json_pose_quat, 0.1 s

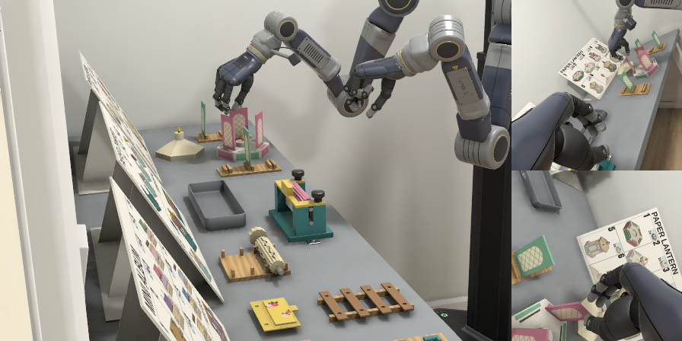R 522 -322 138, 13 -34 -93, 97 22 6, 16, tips 15 31 125, 24 62 126, 6 63 126, -10 41 66, -22 39 59. L 441 130 210, 17 -29 -94, -47 81 -34, 16, tips 15 -31 125, 23 -63 126, 7 -62 125, -10 -40 66, -21 -39 59. Base. Camera 1459 1535 630, -45 -84 -30, -87 48 -4
{"right": {"position": [0.522, -0.322, 0.138], "rotation": [0.159, 0.619, 0.763, -0.092], "gripper": 0.016, "thumb": [0.015, 0.031, 0.125], "index": [0.024, 0.062, 0.126], "middle": [0.006, 0.063, 0.126], "ring": [-0.010, 0.041, 0.066], "little": [-0.022, 0.039, 0.059]}, "left": {"position": [0.441, 0.130, 0.210], "rotation": [0.045, -0.256, 0.951, -0.167], "gripper": 0.016, "thumb": [0.015, -0.031, 0.125], "index": [0.023, -0.063, 0.126], "middle": [0.007, -0.062, 0.125], "ring": [-0.010, -0.040, 0.066], "little": [-0.021, -0.039, 0.059]}, "base": [0.000, 0.000, 0.000]}

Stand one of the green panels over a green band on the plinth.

{"right": {"position": [0.524, -0.295, 0.147], "rotation": [0.144, 0.663, 0.727, -0.104], "little": [-0.021, 0.039, 0.059]}, "left": {"position": [0.441, 0.131, 0.210], "index": [0.024, -0.063, 0.126], "middle": [0.007, -0.063, 0.125]}}
